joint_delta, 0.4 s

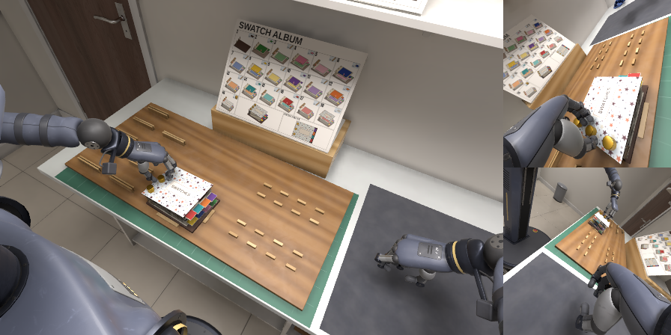R joints 70 74 -79 78 124 -81 -93, 465 -433 115, 0 0 -100, 0 100 0, 17, tips 17 24 107, 17 69 107, 6 43 74, -10 40 66, -22 39 60. L joints 59 76 -81 127 60 -40 18, 431 226 89, 3 -4 -100, -76 65 -5, 25, tips 15 -26 124, 24 -67 126, 6 -66 125, -10 -40 66, -22 -39 59. Torso joints 694. Base. Camera 92 -241 748, 58 29 -76, 48 -87 3

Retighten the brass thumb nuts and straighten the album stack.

R500500500500500500500501t500499500i500500500m500500499r500500499l500500499 L496502499502489502504491t500495500i500506500m500504500r500500500l501500501
